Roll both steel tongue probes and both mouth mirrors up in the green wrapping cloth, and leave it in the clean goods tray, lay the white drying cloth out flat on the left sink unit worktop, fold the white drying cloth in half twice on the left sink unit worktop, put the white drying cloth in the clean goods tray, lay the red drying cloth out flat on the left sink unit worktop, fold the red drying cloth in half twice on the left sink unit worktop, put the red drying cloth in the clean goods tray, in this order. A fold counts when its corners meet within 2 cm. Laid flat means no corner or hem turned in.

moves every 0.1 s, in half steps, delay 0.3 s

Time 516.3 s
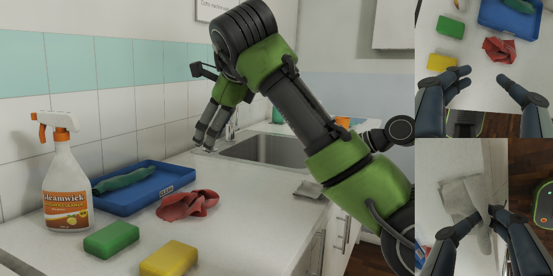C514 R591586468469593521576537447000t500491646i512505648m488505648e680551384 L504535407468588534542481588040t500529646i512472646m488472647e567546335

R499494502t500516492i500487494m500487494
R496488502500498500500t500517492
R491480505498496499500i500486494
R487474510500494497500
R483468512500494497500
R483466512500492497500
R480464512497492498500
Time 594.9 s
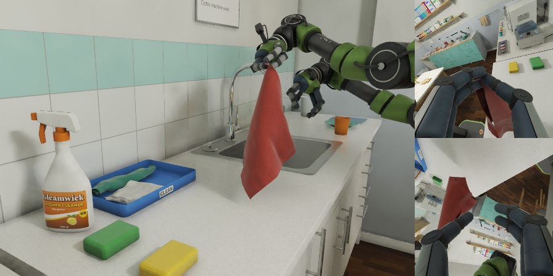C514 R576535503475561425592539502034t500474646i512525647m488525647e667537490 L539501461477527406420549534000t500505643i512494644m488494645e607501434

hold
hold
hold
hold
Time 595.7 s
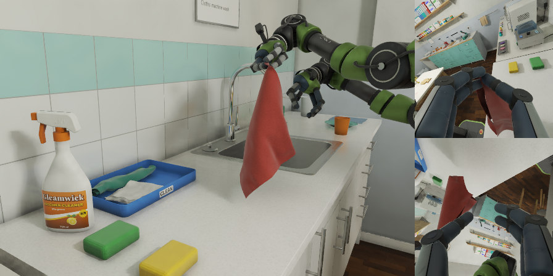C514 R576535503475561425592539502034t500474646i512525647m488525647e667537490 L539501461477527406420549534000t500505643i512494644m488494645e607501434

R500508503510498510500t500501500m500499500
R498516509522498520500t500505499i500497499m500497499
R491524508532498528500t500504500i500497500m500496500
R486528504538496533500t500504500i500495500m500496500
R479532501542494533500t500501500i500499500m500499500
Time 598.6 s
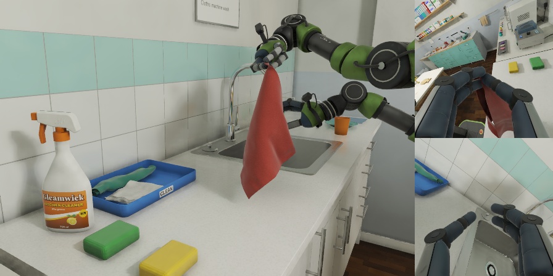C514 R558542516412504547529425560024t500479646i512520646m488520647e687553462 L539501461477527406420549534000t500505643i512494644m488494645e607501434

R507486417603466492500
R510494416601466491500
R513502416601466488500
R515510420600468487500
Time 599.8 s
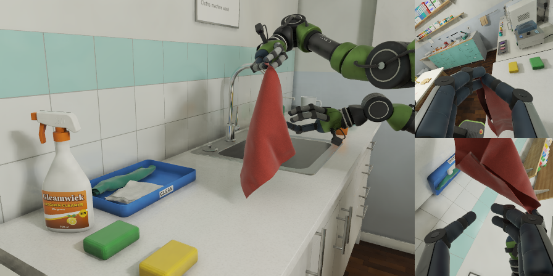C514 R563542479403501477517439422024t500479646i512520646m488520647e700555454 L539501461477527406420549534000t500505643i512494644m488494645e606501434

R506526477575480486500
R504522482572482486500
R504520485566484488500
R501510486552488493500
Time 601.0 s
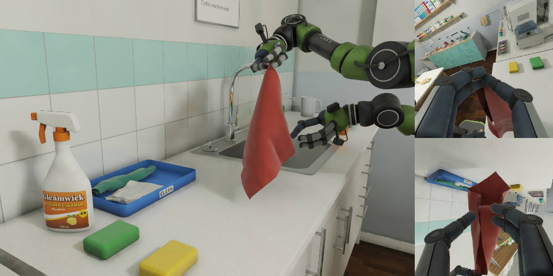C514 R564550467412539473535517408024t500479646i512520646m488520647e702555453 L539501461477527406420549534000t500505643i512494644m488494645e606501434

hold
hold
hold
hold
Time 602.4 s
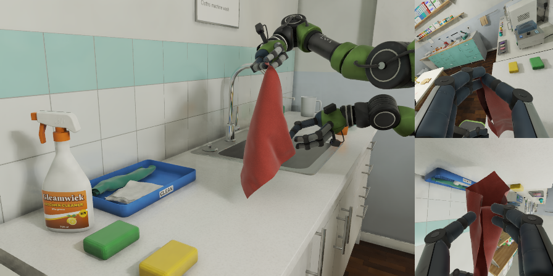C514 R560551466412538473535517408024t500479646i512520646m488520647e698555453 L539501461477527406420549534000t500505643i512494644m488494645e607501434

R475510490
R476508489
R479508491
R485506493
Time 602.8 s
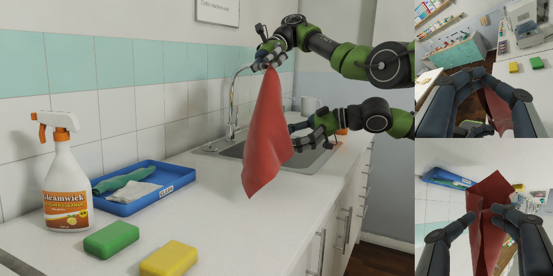C514 R555553465412538473535517408024t500479646i512520646m488520647e694555453 L539501461477527406420549534000t500505643i512494644m488494645e607501434

R491504495
hold
hold
hold
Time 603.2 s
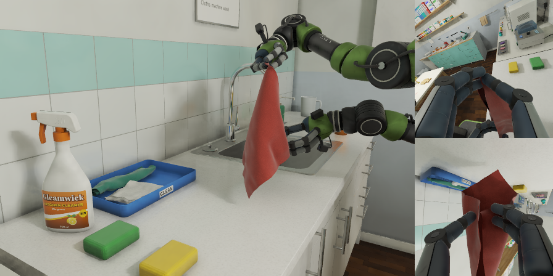C514 R552554464412538473535517408024t500479646i512520646m488520647e692554454 L539501461477527406420549534000t500505643i512494644m488494645e607501434

hold
hold
hold
hold
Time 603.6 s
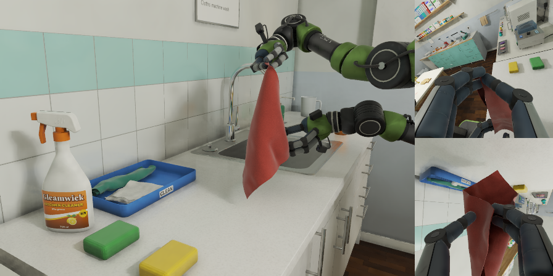C514 R552554464412538473535517408024t500479646i512520646m488520647e691554454 L539501461477527406420549534000t500505643i512494644m488494645e607501434

hold
hold
hold
hold
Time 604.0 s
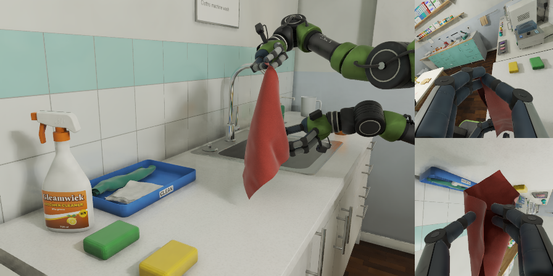C514 R552554464412538473535517408024t500479646i512520646m488520647e691554454 L539501461477527406420549534000t500505643i512494644m488494645e607501434

hold
hold
hold
hold
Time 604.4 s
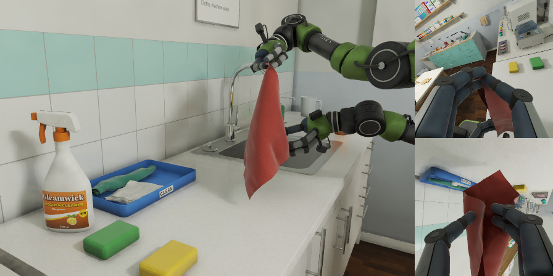C514 R552554464412538473535517408024t500479646i512520646m488520647e691554454 L539501461477527406420549534000t500505643i512494644m488494645e607501434

hold
hold
R499500494t500503500i500498500m500497500
R496502492t500503499m500498500
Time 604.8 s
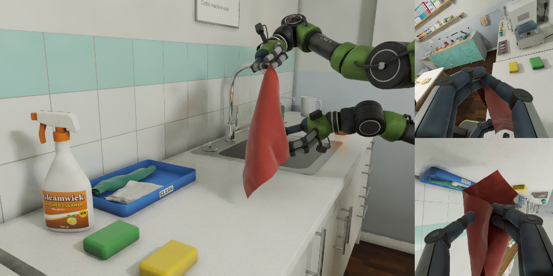C514 R552554464412538473535517408024t500479646i512520646m488520647e691554454 L539501461477527406420549534000t500505643i512494644m488494645e607501434

R495502491t500507498i500496499m500495499
R496502492t500505500i500495500m500495500
Rt500501500i500499500m500499500
Rt500501500i500498500m500498500
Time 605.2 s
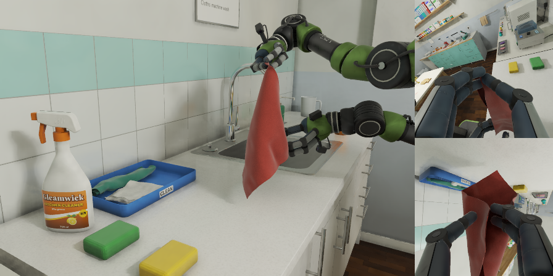C514 R551555464412538473535517408019t500482645i512518646m488518647e691554453 L539501461477527406420549534000t500505643i512494644m488494645e607501434

Rt500501500i500498500
Rt500503499m500498499
Rt500502500m500497500
Rt500503500i500496500m500496500
Rt500503501
Rt500501500i500498500m500499500
Rt500505498i500496498m500496498
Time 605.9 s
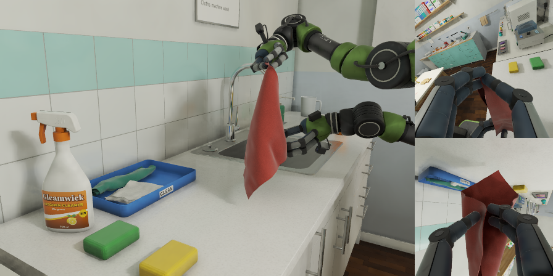C514 R551555463412538473535517408010t500486645i512514646m488513646e691554453 L539501461477527406420549534000t500505643i512494644m488494645e607501434

Rt500501500i500499500m500499500
Rt500504499i500497499m500497499
Rt500506498i500496499m500496499
Rt500507497i500494498m500494498
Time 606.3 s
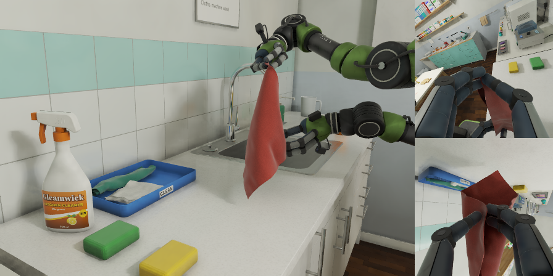C514 R551555463412538473535517408003t500490644i512510646m488510645e691554453 L539501461477527406420549534000t500505643i512494644m488494645e607501434

hold
Rt500505498
hold
hold
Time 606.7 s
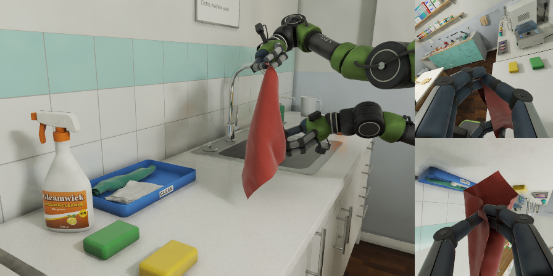C514 R551555463412538473535517408000t500493643i512508645m488508645e691554453 L539501461477527406420549534000t500505643i512494644m488494645e607501434

hold
hold
hold
hold
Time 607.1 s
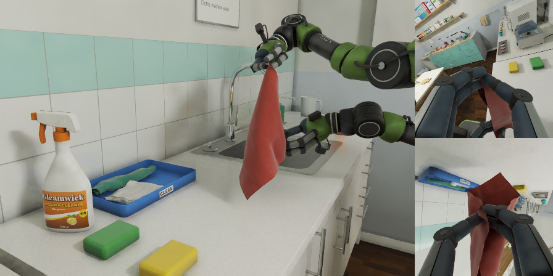C514 R551555463412538473535517408000t500493643i512508645m488507645e691554453 L539501461477527406420549534000t500505643i512494644m488494645e607501434

hold
hold
hold
hold
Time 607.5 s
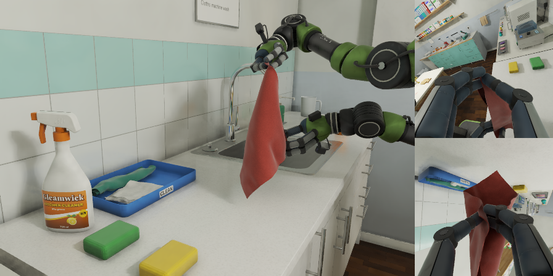C514 R551555463412538473535517408000t500493643i512508645m488507645e691554453 L539501461477527406420549534000t500505643i512494644m488494645e607501434

hold
hold
hold
hold
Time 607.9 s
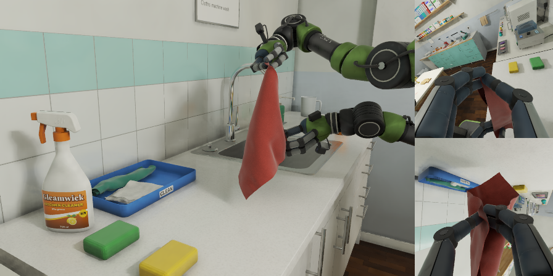C514 R551555463412538473535517408000t500493643i512508645m488507645e691554453 L539501461477527406420549534000t500505643i512494644m488494645e607501434

hold
hold
hold
hold
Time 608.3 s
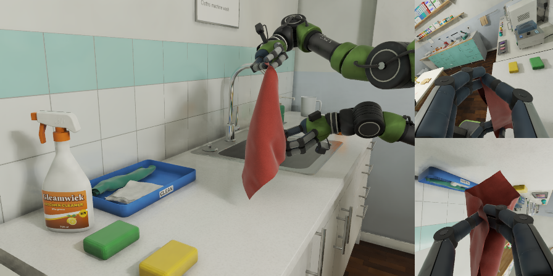C514 R551555463412538473535517408000t500493643i512508645m488507645e691554453 L539501461477527406420549534000t500505643i512494644m488494645e607501434

hold
hold
hold
R507494501 L505496494509502502500
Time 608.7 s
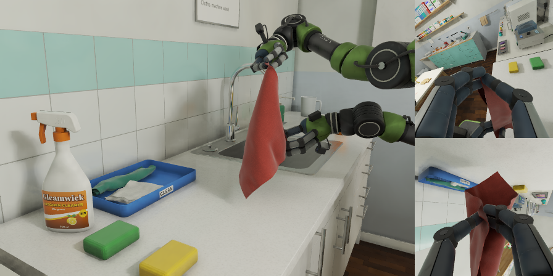C514 R551555463412538473535517408000t500493643i512508645m488507645e691554453 L539501461477527406420549534000t500505643i512494644m488494645e607501434

R513490506 L507492491519506502500
R523486510504502498500 L510488487526508503500
R526484513508504496500 L510486485530510504500
R528480512512504491500 L512486482530510504500
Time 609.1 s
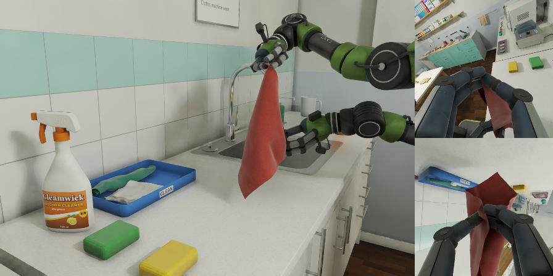C514 R551554464412538473535517408000t500493643i512508645m488507645e691554453 L539501461476530408420548537000t500505643i512494644m488494645e607503434

R529480515513504490500 L512486482532510505500
R532476515514504488500 L513488480533510503500
R533476516514506488500 L515488481533512503500
R535474517514506488500 L516488480533512500500
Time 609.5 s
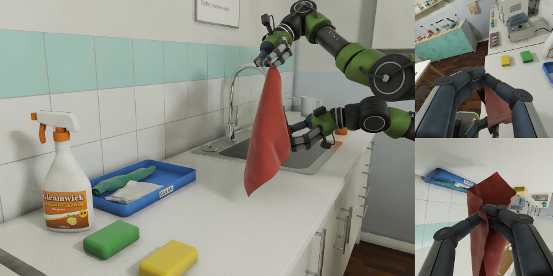C514 R556552466413543477534520408000t500493643i512508645m488507645e693554453 L541499459470545416422539549000t500505643i512494644m488494645e608509431

R536472519513506487500 L516488480533514500500
R536470519514504486500 L517490478534514499500
R538470520514504486500 L517492478534514499500
R538470520514504486500 L520494478534514499500
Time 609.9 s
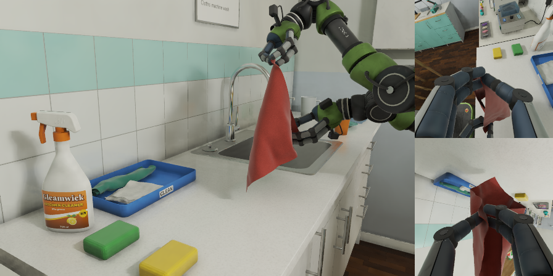C514 R561548469415550483533525409000t500493643i512508645m488507645e695555453 L543498456464560428426528561000t500505643i512494644m488494645e609514427

R539470521515504484500 L520496478534516499500
R541468519515502484500 L520498478534516499500
R541468519514502483500 L521500476532516498500
R541468519514502483500 L523502477532516498500
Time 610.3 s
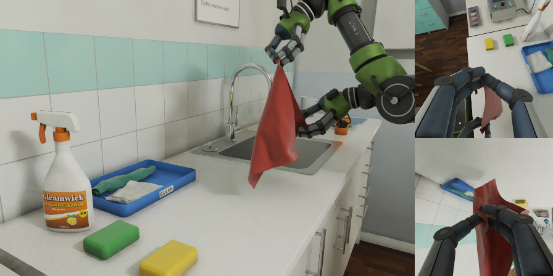C514 R567544473419558489533529410000t500493643i512508645m488507645e695555453 L545498454459572444431516571000t500505643i512494644m488494645e610519423

R538468520514500483500 L523504477531516496500
R538468520514500483500 L523508480531516496500
R538470520513500480500 L523510480529516495500
R539470518513500480500 L525514481529516495500
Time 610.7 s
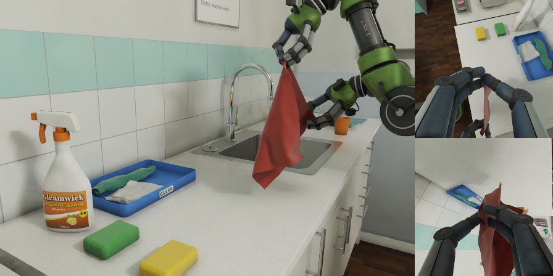C514 R574539476425566495535533412000t500493643i512508645m488507645e694554454 L548499451456582463439503579000t500505643i512494644m488494645e610525418

R539470518513498480500 L526516480528516494500
R538472517512498482500 L525520481528516494500
R536474516512496482500 L526522483526516493500
R536474516511496480500 L528524484525514494500
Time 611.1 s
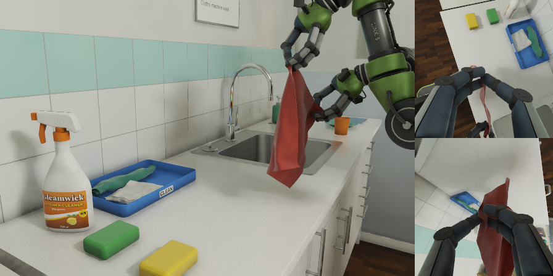C514 R580534480433574500539535415000t500493643i512508645m488507645e690554455 L552501448455587481446491584000t500505643i512494644m488494645e610530412

R534476514511496480500 L527526485523514493500
R533478513511496480500 L528528487522514492500
R531480512511494480500 L527528488522514492500
R531480512511494480500 L527530488519512492500
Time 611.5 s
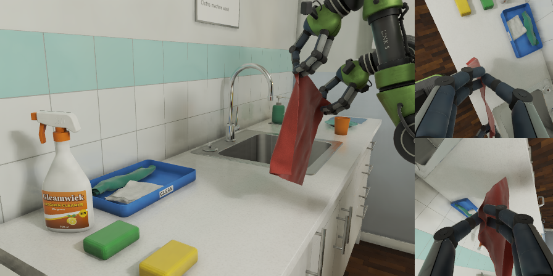C514 R586530483441581503545536418000t500493643i512508645m488507645e686553456 L556505446458590497453480586000t500505643i512494644m488494645e611536404

R531480509509492482500 L527530491519512492500
R529482508509492482500 L527530491517512491500
R527484508509492482500 L526530493516510490500
R525484507511492483500 L526530493513510490500
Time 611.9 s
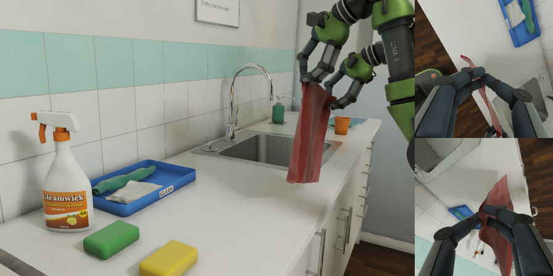C514 R591527485450586506551535422000t500493643i512508645m488507645e682552457 L560510445462592511458473587000t500505643i512494644m488494645e614541396

R523484506510492485500 L525530494513508490500
R523486506508492483500 L525528494513508490500
R521488506508492483500 L524528496510506490500
R519488505507492485500 L522526497506504489500
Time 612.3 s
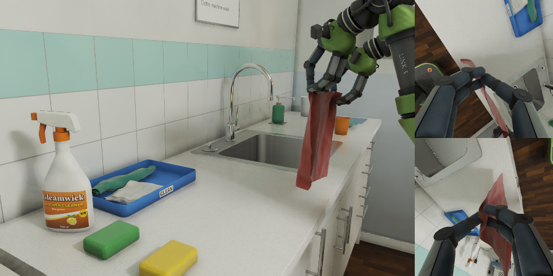C514 R595525486458591509558534426000t500493643i512508645m488507645e678550458 L564515444468593520461468586000t500505643i512494644m488494645e617545390

R518490504507492485500 L521524499500500490500
R516490502507492488500 L520520501496496489500
R514492501507492488500 L517518501493494489500
R510494500 L514512501
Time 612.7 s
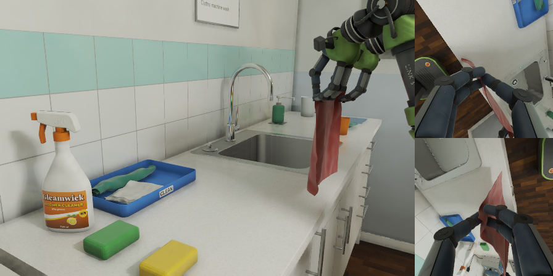C514 R598524487466593511564531430000t500493643i512508645m488507645e675549459 L568520444474593525462467586000t500505643i512494644m488494645e621548385

hold
hold
hold
hold
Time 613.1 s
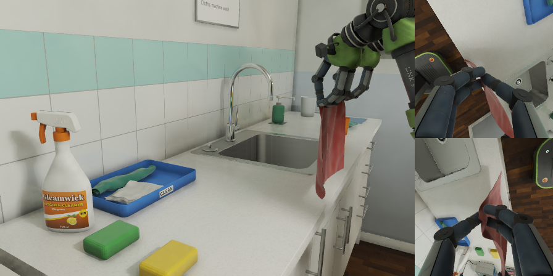C514 R600523488471595512568530433000t500493643i512508645m488507645e673548459 L570522444478595521458471586000t500505643i512494644m488494645e621548386

hold
hold
R504498501 L502498501
hold
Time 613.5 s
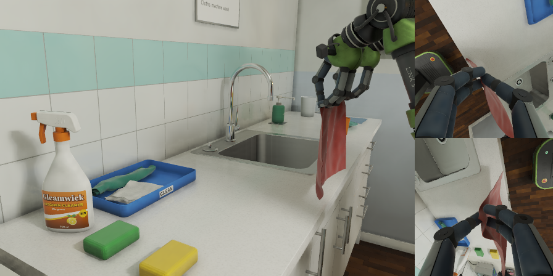C514 R600523487471595513568530433000t500493643i512508645m488507645e673548459 L570522444478595521458471586000t500505643i512494644m488494645e622548386

hold
R503500500
L503498500
hold
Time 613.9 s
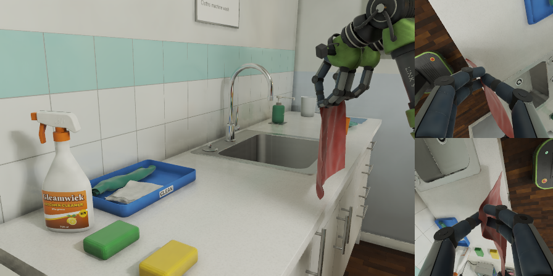C514 R600523488471595513568530433000t500493643i512508645m488507645e673548459 L570522444478595521458471586000t500505643i512494644m488494645e621548386

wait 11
R511502493 L512504494
R523506487 L524508486
R539512477 L539514477
R552518470 L550518468
R554526467498500499500 L552526467498500499500
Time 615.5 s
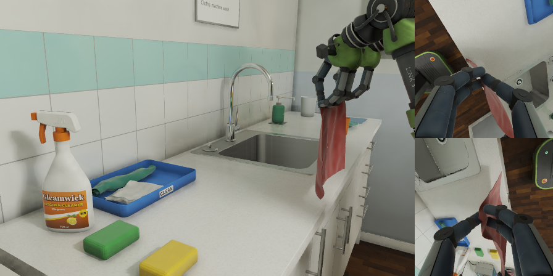C514 R601523487471595513568530433000t500493643i512508645m488507645e674549459 L571523444478595521458471586000t500505643i512494644m488494645e623549385

R550534468 L546536470
R537546479498500496500 L532548479497500495500
R524556486498500493500 L520560488497498495500
R511562493498500493500 L508564496497498495500
